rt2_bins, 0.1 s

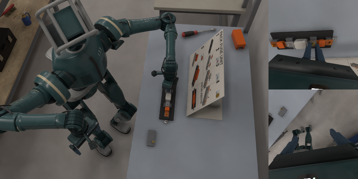R 373 -297 334, 0 0 -100, 0 -100 0, 110. L 415 242 64, 0 0 -100, -25 97 0, 14. Base. Camera 829 -428 1392, -37 35 -86, 78 62 -8

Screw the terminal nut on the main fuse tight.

0 128 128 128 128 128 128 0 128 128 128 128 128 173 222 128 128 128
